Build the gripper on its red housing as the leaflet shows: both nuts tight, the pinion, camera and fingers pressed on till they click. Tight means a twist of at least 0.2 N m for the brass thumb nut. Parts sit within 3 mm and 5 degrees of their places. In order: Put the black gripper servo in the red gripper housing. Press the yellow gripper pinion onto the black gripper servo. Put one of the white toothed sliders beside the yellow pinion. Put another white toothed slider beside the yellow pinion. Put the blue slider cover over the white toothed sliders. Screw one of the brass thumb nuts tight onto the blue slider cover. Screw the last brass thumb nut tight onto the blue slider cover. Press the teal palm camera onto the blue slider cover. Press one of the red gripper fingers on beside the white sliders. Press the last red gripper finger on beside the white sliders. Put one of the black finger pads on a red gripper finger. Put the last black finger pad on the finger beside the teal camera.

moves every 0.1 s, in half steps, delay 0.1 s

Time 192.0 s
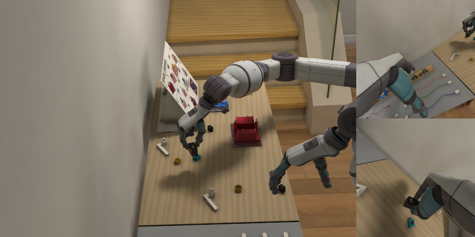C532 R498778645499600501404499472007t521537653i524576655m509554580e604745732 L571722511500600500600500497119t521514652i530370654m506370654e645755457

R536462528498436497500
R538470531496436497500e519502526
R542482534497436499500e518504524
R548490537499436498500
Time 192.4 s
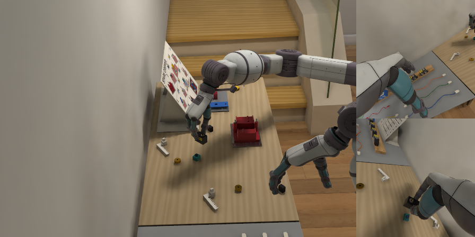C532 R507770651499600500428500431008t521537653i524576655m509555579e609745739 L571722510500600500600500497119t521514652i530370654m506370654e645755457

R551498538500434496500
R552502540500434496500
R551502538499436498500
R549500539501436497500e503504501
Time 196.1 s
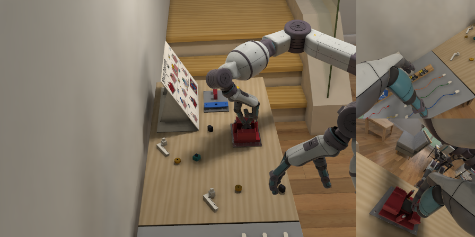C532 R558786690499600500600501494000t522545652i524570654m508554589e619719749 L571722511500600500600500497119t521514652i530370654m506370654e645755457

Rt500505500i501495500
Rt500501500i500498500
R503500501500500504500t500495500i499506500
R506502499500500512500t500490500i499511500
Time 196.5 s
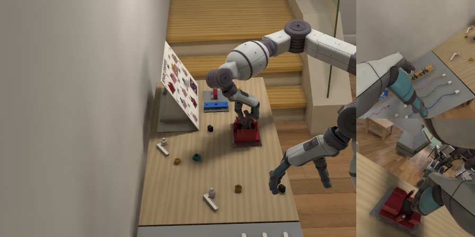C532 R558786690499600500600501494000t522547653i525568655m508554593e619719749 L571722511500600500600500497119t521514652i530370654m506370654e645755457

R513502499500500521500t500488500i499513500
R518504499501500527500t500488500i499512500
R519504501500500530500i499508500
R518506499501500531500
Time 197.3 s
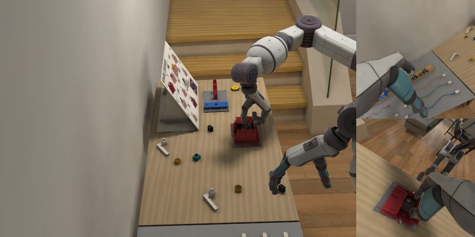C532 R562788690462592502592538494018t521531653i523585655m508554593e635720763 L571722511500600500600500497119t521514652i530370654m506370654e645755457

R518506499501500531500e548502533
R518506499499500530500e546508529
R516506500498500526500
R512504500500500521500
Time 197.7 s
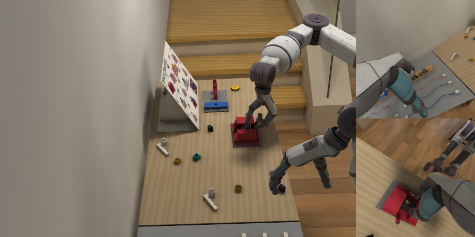C532 R565790690441581503580559495018t521531653i523585655m508554593e645721770 L571722510500600500600500497119t521514652i530370654m506370654e645756457

R508504498500500512500
hold
R500500500
hold
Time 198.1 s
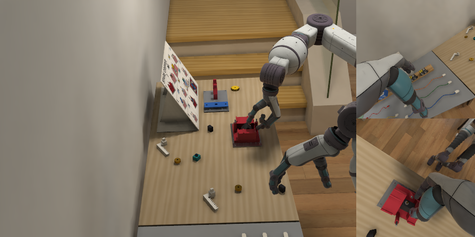C532 R567790689433574503574567494018t521531653i523585655m508554593e649722772 L571722511500600500600500497119t521514652i530370654m506370654e645755457

hold
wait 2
R499500503
hold
hold
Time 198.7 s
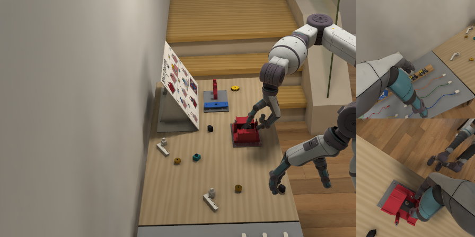C532 R567790690433574503574567494018t521531653i523585655m508554593e649723772 L571722511500600500600500497119t521514652i530370654m506370654e645755457

R498502501
R496506500
R493510499
R491512500
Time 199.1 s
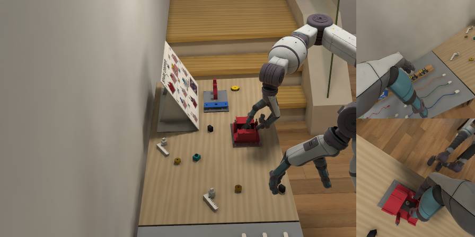C532 R566790690433574502574567494018t521531653i523585655m508554593e649723772 L571722511500600500600500497119t521514652i530370654m506370654e645755457

R489512501
R488510500
R490510499
R490510499t500502500i500498500
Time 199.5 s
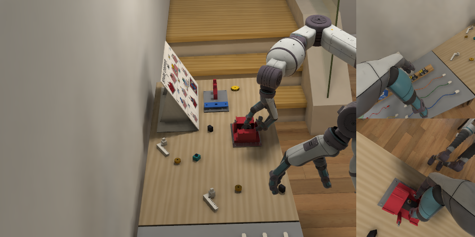C532 R564793690433574503574567494018t521531653i523585655m508554593e648724772 L571722511500600500600500497119t521514652i530370654m506370654e645755457

R491508500t500505500i500494500
R492506502
R497504502t500504500i501494500
Rt500503500i501494500
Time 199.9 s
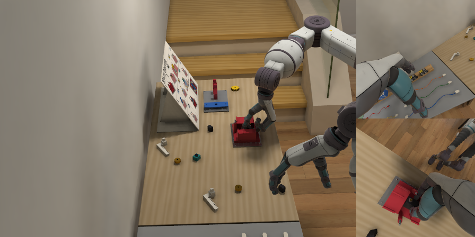C532 R562795690433574503574567494012t522535653i523581655m508554593e646724771 L571722511500600500600500497119t521514652i530370654m506370654e645755457

Rt500498500i501494500
Rt500503499i500495498
Rt501514496i502485495m500500497
Rt503526492i504477491m500499496
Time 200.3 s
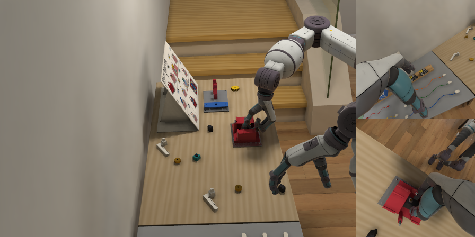C532 R562795690433574503574567494011t521534653i524577655m508554593e646724771 L571722511500600500600500497119t521514652i530370654m506370654e645755457

Rt502522494i503481494
Rt501513497i502488496m500500496
Rt501516496i502485495m501500496
R500496500t501511497i502489496m501500496
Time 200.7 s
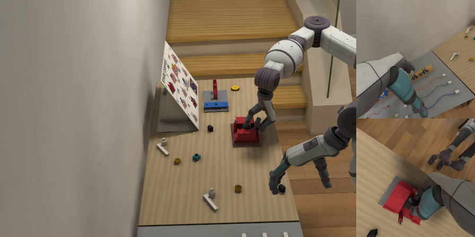C532 R562795690433574503574567494008t521537653i524576655m508554588e646724771 L571722511500600500600500497119t521514652i530370654m506370654e645755457

R503490501i502489497m500500496
R503484501500500496500m500500496
R503482501500500491500m500500496
R496482500501500481500t502512497i502486496m500500497e478482485
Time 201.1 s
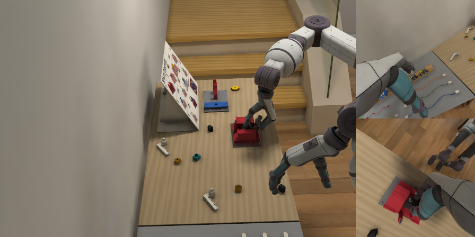C532 R562793690434575502575566494008t521537653i524577655m509554583e646724771 L571722511500600500600500497119t521514652i530370654m506370654e645755457

R489484501500500470500t501511497i501488496m500501497e463480475
R487484501499500466500t501514496i502485495e455482468
R488488500498502464500t502517495i503482494m500502499e454486466
R486486499500502463500t502519494i503480493
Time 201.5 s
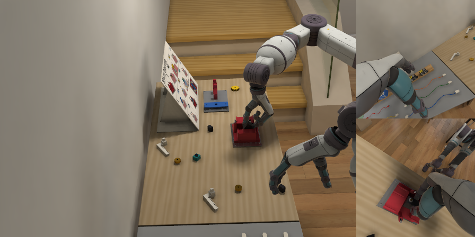C532 R562790690450586502586550494008t521537653i524577655m509555579e640720767 L571722510500600500600500497119t521514652i530370654m506370654e646755457

R486486499500500463500t503522493i504478492
R486486499499500466500t503525492i504475491
R487488501499500466500t503526492i505474490
R486488499500500463500e452494456
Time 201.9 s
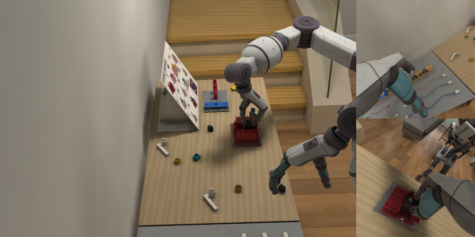C532 R560787690475597501596525493008t521537652i524576655m509556579e629719759 L571722511500600500600500497119t521514652i530370654m506370654e645755457

R486490499501502465500
R487492498501502472500e462494460
R491494500501500481500t504522493i501476491m500500499e475490471
R497494502501500490500t504521493i501477491
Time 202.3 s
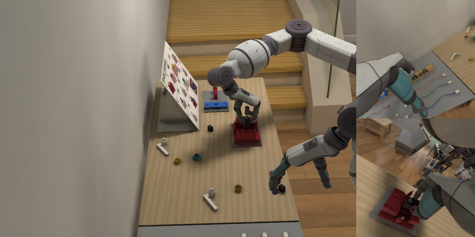C532 R558785690500600500600500492008t520538653i526576655m509556579e620718750 L571722510500600500600500497119t521514652i530370654m506370654e645755457

Rt504514496i501484495
Rt504510498i502489497
R500502500
Rt502511497
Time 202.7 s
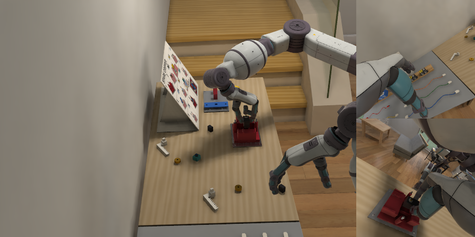C532 R558784690504600501600496492009t522537653i524576655m509556578e618717748 L571722511500600500600500497119t521514652i530370654m506370654e645755457

hold
R500500500499498503500
R500500500499494503500
R500504500498494501500
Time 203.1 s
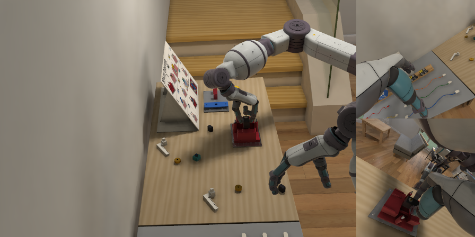C532 R558785690504600500600496493009t523536653i524577655m509556578e618718748 L571722511500600500600500497119t521514652i530370654m506370654e645755457

R499508498498498501500
R499510498
R500510500
R501508502
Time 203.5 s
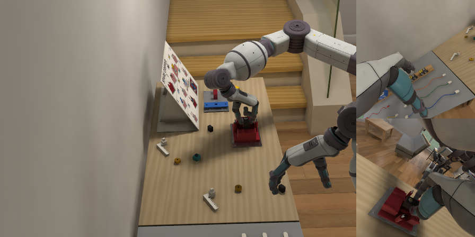C532 R558786690503600500600497495009t523536653i524576655m509556578e618718748 L571722511500600500600500497119t521514652i530370654m506370654e645755457

R500508500t501514496i502486495
R500506500t500511497i501489496
R500506500i501489497
R500506500t501512497
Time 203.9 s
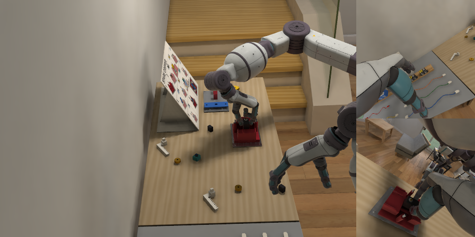C532 R558788690503600500600497495009t522536653i524576654m509556578e618719748 L571722511500600500600500497119t521514652i530370654m506370654e645755457

R500508500
R500510500
R500510500
R500510500e500500500
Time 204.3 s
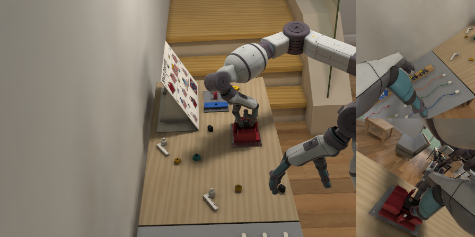C532 R558790690503600500600497495009t522537653i524577655m509556578e618720748 L571722511500600500600500497119t521514652i530370654m506370654e645755457

R500510500e499496498
R501508497
R499508498
R500510500
